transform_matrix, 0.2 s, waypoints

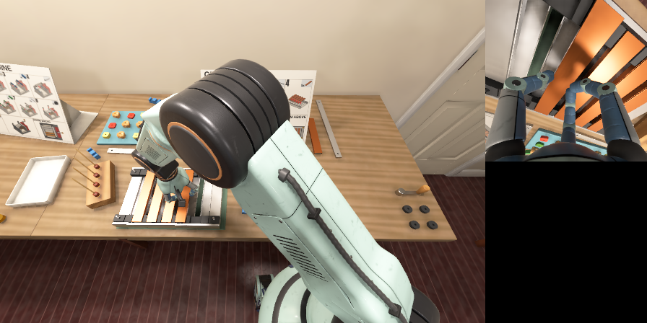R 324 421 40, 2 -3 -100, 2 100 -3, 21, tips 0 -29 147, 5 12 139, -5 12 140. Base. Head 0 57. Camera 38 210 696, 54 0 -84, 0 -100 0
matrix: -1.000 0.017 0.017 0.324 0.017 0.999 -0.028 0.421 -0.018 -0.028 -0.999 0.040; gripper: 0.021; thumb: 0.000 -0.029 0.147; index: 0.005 0.012 0.139; middle: -0.005 0.012 0.140
base: 0.000 0.000 0.000
head: 0.001 1.002

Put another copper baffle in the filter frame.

matrix: -1.000 0.017 0.018 0.324 0.016 0.999 -0.027 0.421 -0.018 -0.027 -0.999 0.037; gripper: 0.006; thumb: 0.000 0.007 0.128; index: -0.015 -0.012 0.115; middle: 0.015 -0.009 0.119
